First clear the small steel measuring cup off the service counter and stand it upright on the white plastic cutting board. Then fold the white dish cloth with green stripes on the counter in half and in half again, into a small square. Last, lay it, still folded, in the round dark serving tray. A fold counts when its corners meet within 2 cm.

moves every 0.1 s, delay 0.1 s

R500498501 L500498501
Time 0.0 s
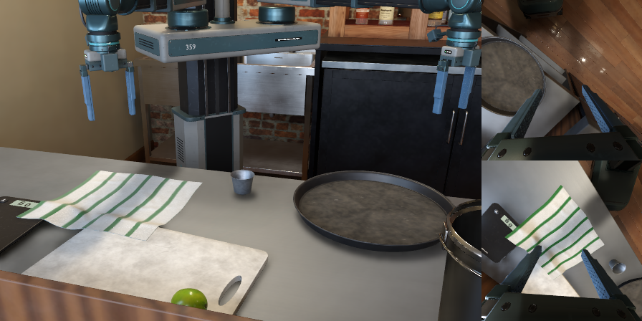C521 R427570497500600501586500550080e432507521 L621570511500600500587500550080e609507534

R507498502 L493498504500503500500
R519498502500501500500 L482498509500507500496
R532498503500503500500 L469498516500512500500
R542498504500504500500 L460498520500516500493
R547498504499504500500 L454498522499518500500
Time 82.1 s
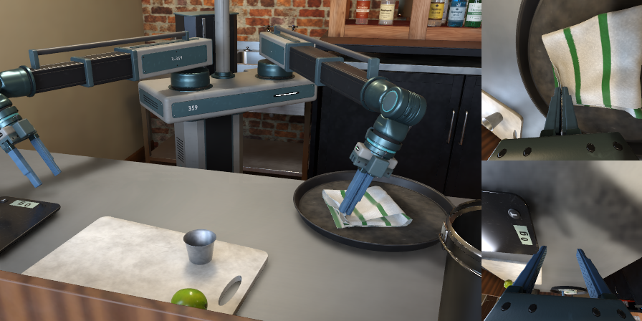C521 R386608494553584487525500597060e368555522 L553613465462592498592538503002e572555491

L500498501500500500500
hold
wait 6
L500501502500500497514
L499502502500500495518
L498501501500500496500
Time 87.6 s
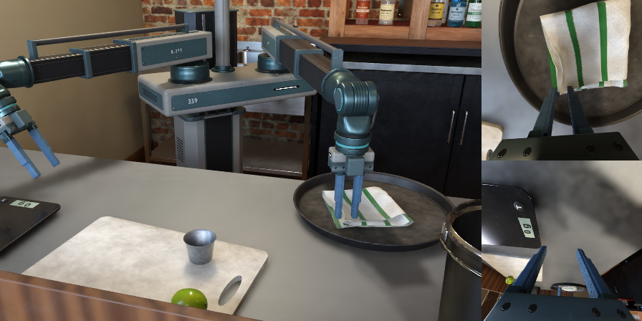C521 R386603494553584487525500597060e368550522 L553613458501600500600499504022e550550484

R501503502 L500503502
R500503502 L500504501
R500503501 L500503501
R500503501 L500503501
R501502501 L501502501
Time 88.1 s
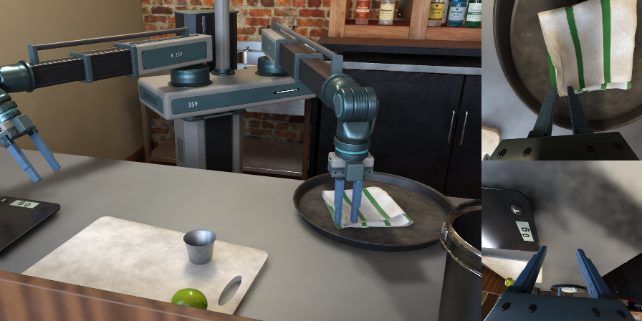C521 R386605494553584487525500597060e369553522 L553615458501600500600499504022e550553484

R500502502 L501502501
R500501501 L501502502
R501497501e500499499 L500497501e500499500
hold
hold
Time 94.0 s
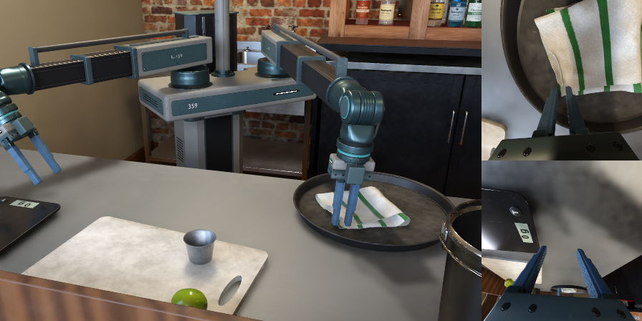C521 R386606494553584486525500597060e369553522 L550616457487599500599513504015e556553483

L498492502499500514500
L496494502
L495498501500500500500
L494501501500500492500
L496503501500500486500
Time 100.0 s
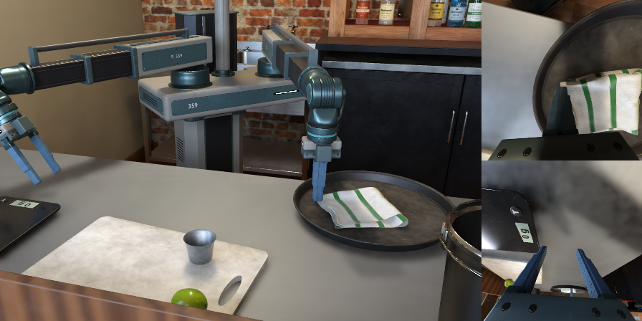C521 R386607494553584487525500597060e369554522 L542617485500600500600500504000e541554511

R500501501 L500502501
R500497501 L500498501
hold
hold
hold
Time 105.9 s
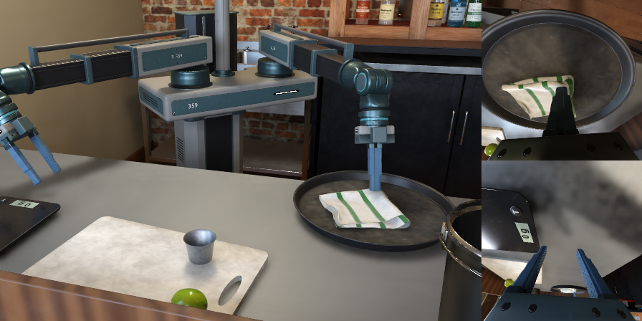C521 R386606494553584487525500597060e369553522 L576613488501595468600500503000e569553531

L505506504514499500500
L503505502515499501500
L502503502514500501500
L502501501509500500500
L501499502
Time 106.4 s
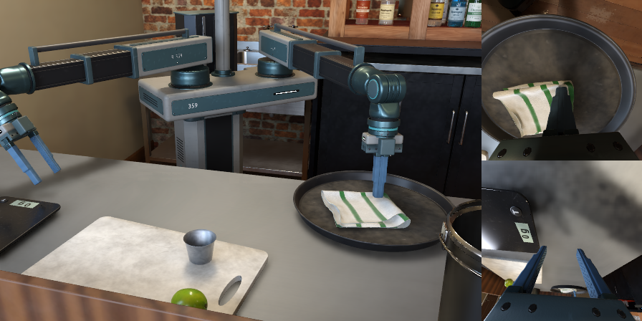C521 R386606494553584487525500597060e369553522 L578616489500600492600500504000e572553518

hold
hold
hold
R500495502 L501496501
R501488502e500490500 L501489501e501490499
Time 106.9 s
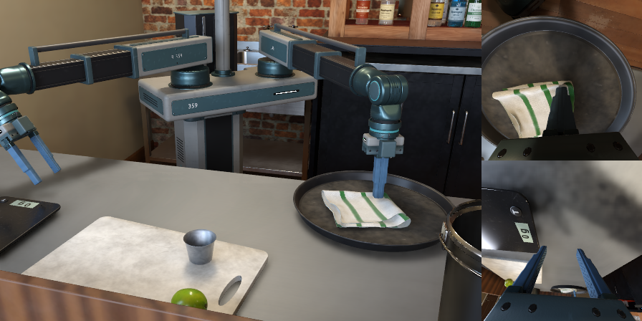C521 R386606494553584487525500597060e368553522 L578616489501600494600500504000e571553518

R501480502e500483500 L501480501e501483499
R501473501e498478500 L500473501e500478500
R500469501e496477500 L500469501e500477500
R500470501e496477500 L500469501e500477500
R500471501e498477500 L500470502e500477500
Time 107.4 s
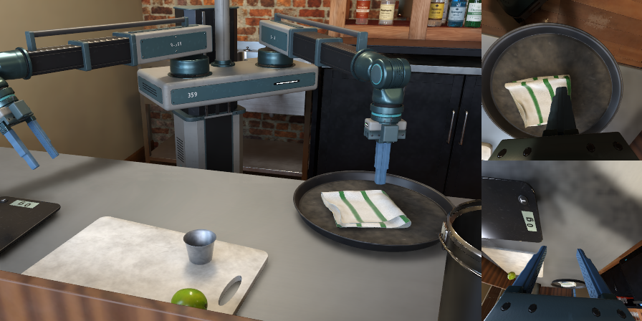C521 R386594494554583486525500597060e368542522 L578605489501600493600500504000e571542518

R500473502e500477500 L500471502e500477500
R500478502e503477499 L501476502e501477498
R501486502e503486499 L501484501e501486498
R501494501
hold
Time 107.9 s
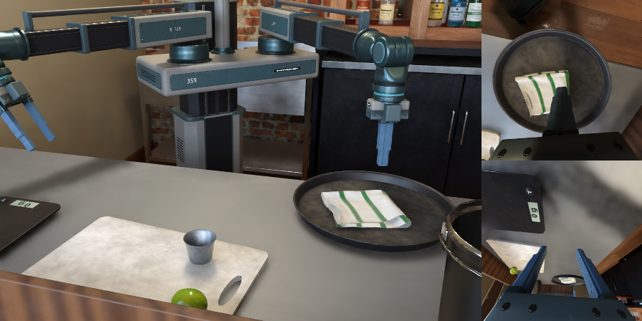C521 R386586494553584487525500597060e369533522 L578596489501600494600500504000e572533518

hold
hold
L503498513500499500510
L506498525500498500525
L509498537500497501500
L510498542500497501540
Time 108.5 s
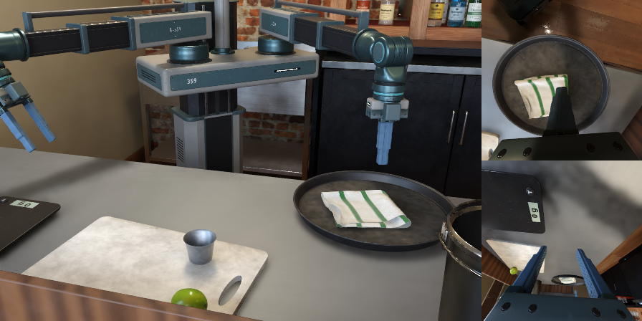C521 R386586494553584487525500597060e369533522 L580596495501600494600500506000e573533526

L512498546500496500535
L512498546500496500536
L512498547500496500500
L512498547500496500523
L512499546500496500500
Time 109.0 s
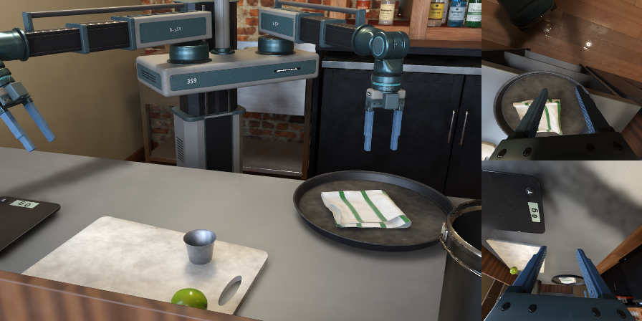C521 R386586494553584487525500597060e368533522 L585596519501600494599500513063e577533549

L511499545500496500510
L509499537500497500500
L507499527501498500500
L504499515
hold
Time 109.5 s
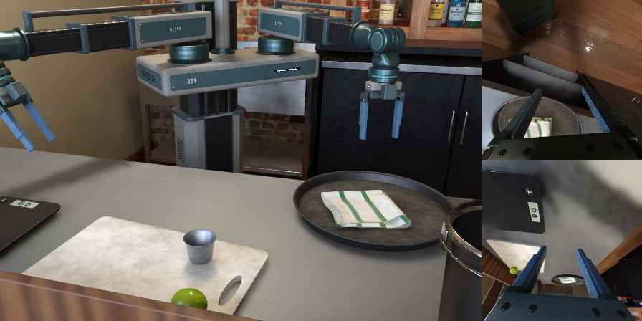C521 R386586494553584487525500597060e368533522 L589596537501600494598500519080e579533565

hold
hold
hold
hold
hold
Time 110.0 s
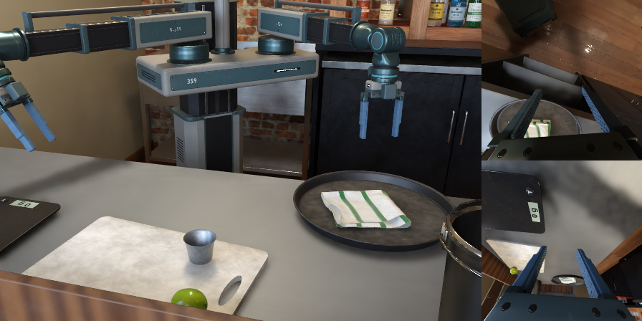C521 R386586494553584487525500597060e369533522 L589596538501600494598500519080e579533565

hold
hold
hold
hold
hold
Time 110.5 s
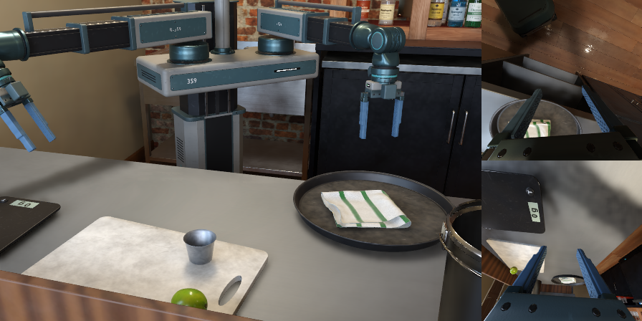C521 R386586494553584487525500597060e369533522 L589596538501600494598500519080e579533564

done
